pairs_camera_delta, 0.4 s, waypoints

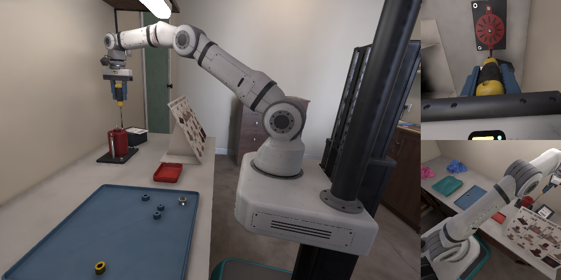R -410 -194 885, -6 95 30, -100 -6 -1, 33. Base. Camera 1164, 6 -95 -31

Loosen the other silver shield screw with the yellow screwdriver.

position x=+1 y=-1 z=-1 rotation rx=+0.1 ry=-0.1 rz=+0.1 grip=-9 | base forward=+0 left=+0 turn_left=+0.0
